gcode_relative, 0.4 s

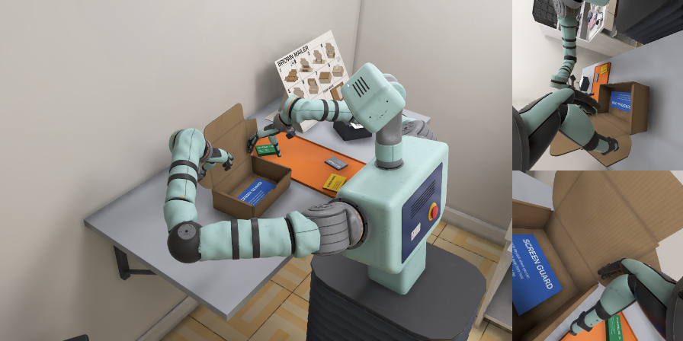R 559 -159 108, 1 1 -100, 91 40 1, 81, tips 13 -10 103, 18 89 104, 4 89 105. L 514 133 216, 40 -20 -89, 39 92 -3, 57, tips 12 -4 104, 18 -74 105, 4 -74 105. Base. Camera -336 1014 1098, 50 -63 -59, -78 -62 0

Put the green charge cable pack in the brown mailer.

T1 G91 G1 X51.0 Y-72.9 Z-2.2 A0.2 B-0.3 C14.8 S80.6
T1 M100 (middle) -0.8 0.8 -0.9
T2 G91 G1 X0.1 Y-0.3 Z0.0 A0.0 B0.0 C0.0 S57.3
